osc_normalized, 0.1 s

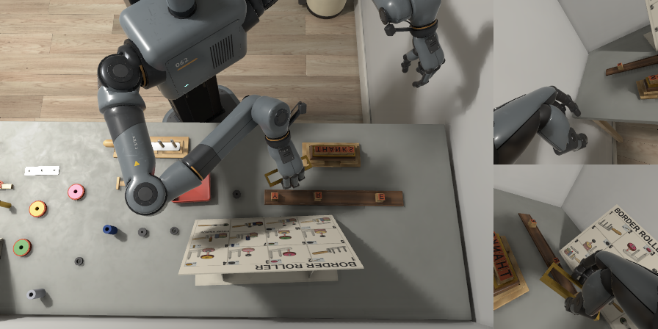R 474 37 114, 1 -1 -100, 99 -16 1, 35, tips 17 23 123, 26 74 125, 6 75 125, -15 74 121. L 461 476 181, 2 -1 -100, -100 -4 -2, 19, tips 17 -22 124, 26 -71 125, 6 -44 75, -13 -40 66. Base. Camera 616 -199 1107, -22 14 -97, 57 82 -1

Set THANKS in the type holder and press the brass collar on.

[0.008, 0.103, 0.004, 0.001, 0.006, -0.065, 0.59, 0.000, 0.000, 0.000, 0.000, 0.000, 0.000, 0.000, 0.000, 0.000, 0.000, 0.000, 0.000, 0.000, 0.000, 0.000, 0.000, 0.000, 0.000, 0.60, 0.000, 0.000, 0.000, 0.000, 0.000, 0.000, 0.000, 0.000, 0.000, 0.000, 0.000, 0.000, 0.000, 0.000, 0.000]
